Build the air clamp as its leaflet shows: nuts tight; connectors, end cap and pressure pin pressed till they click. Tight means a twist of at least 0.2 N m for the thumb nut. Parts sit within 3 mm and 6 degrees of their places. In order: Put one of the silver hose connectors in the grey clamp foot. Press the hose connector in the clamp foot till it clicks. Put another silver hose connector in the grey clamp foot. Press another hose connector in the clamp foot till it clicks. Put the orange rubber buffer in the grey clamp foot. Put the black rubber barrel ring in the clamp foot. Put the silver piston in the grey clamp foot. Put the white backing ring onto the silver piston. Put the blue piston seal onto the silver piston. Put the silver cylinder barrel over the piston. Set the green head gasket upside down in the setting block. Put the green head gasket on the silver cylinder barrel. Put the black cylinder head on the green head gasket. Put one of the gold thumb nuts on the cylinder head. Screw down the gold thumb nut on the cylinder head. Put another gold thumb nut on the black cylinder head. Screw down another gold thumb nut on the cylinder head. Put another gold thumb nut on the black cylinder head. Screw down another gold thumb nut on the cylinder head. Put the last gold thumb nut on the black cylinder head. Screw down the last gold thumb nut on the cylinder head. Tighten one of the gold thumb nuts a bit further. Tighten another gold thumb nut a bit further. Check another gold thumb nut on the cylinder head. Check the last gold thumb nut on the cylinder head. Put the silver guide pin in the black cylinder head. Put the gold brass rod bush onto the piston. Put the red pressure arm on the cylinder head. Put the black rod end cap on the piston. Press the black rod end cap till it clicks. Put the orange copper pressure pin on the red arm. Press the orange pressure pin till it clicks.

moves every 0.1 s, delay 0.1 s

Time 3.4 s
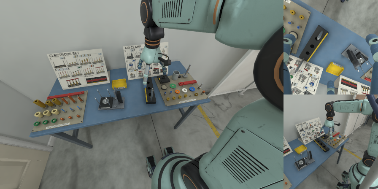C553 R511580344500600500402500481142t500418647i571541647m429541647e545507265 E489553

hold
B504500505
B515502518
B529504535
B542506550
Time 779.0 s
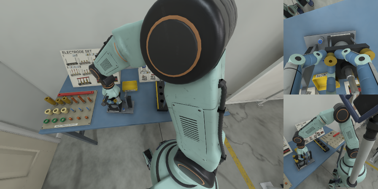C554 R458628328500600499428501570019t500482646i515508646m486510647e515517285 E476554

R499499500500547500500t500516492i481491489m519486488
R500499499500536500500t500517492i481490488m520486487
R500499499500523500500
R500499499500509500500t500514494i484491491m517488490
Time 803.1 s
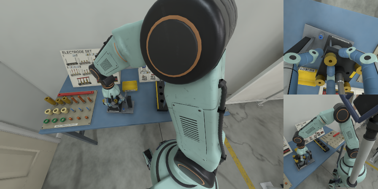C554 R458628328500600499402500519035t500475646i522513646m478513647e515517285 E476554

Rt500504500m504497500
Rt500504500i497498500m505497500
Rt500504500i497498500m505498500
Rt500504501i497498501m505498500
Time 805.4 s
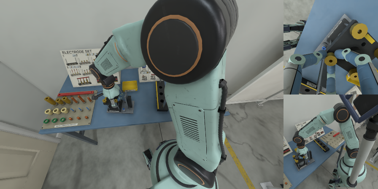C554 R458628328500600499488501599021t500482647i516509646m484510647e516517285 E476554

Rt500496500i503502500m496502500
Rt500493500i505504500m494503500
Ri505503500m495502500
Rt500497500
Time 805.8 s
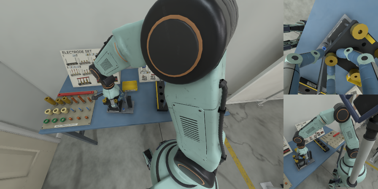C554 R458628327500600499488501599031t500476647i520511646m480513647e515517285 E476554

Rt500499500
R500500500500484500500
R500500500500461500500
R500500500500448500500
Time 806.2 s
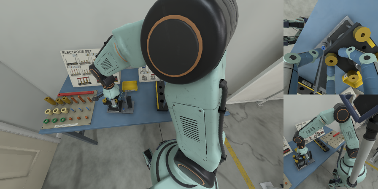C554 R458628327500600499461501592035t500474647i523513647m478513647e515517285 E476554

R500500500500445500500
R500500500500445500500
R500500500500445500500
R500501500500462500500
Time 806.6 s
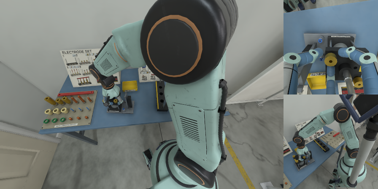C554 R458628327500600500406500533035t500474647i523513647m478513647e515517285 E476554

R500501500500484500500
hold
hold
Rt500505500i496498500m504497500
hold
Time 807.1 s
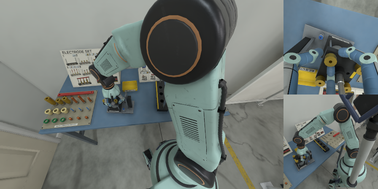C554 R458629327500600500402500519035t500474647i523513647m478513647e515517285 E476554

Rt500505500i496498500m504497500
Rt500505500i496498500m505497500
Rt500505500i496498500m505497500
Rt500505500i496498500m501500500
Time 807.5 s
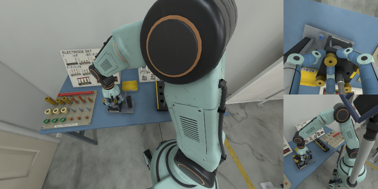C554 R458629327500600500402500520023t500481647i518510647m482510647e515517285 E476554

Rt500500499i496498500
R499500500t500505498i495497498m507496497
R499500500500504500500t500510495i489493494m515491493
R500500500500516500500t500513494i486492492m518490491
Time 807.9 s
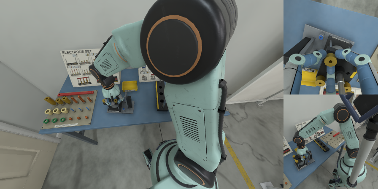C554 R458629327500600500402500521021t500482647i515509647m483510647e515517285 E476554

R500499500500530500500t500513494
R499499500500542500500m515490492
R499499500500549500500t500513494i484493491m516488491
R499499499500553500500t500515493i482492490m518487489
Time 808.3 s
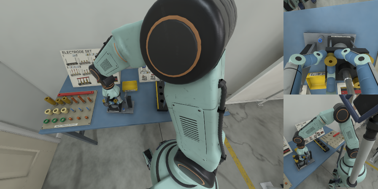C554 R458629327500600500418501558019t500483646i515507646m485510647e515517285 E476554

R500499499500550500500t500517492i480491488m520486487
R500499499500540500500
R500499499500527500500m520485487
R500499499500514500500t500514493i483491490m518486489
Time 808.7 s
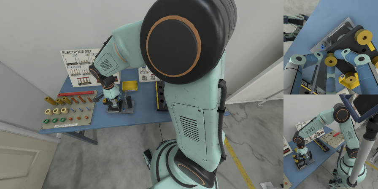C554 R458629327500600499476501597018t500484646i515508646m485510647e515517285 E476554

Rt500515492i481490488m520485487
hold
Ri480490488
Rt500510495i487493493m514490492
R500499500t500502499i497498499m503497499
Rt500498500i501501500m499501500
Rt500497500i503502500m497502500
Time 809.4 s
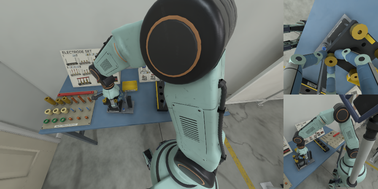C554 R458629327500600499489501599019t500483646i515508646m484510647e515517285 E476554

Rt500494500i505503500m495503500
Rt500493500i506504500m494503499
Ri504503500m496501499
hold
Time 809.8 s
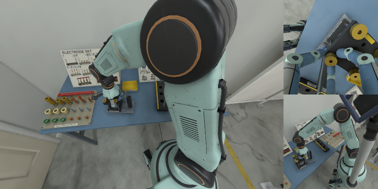C554 R458628327500600499488501599031t500477647i520511647m479513647e515517285 E476554

R501500500500493500500
R501500500500472500500
R500499500500453500500
R500499500500446500500
